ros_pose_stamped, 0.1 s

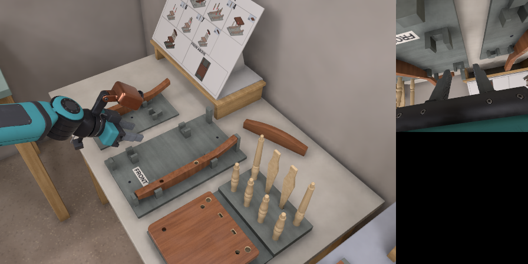R 865 -162 787, 65 -39 -66, 51 86 0, 44. Base. Camera 337 -621 1514, 61 30 -73, 44 -90 0
pose: {position: {x: 0.8647, y: -0.1623, z: 0.7872}, orientation: {x: 0.240, y: 0.878, z: -0.111, w: 0.399}}
gripper: {position: 0.0438}
base: {forward: 0.0000, left: 0.0000, turn_left: 0.000}

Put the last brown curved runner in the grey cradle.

pose: {position: {x: 0.8935, y: -0.1035, z: 0.7857}, orientation: {x: 0.239, y: 0.878, z: -0.108, w: 0.400}}
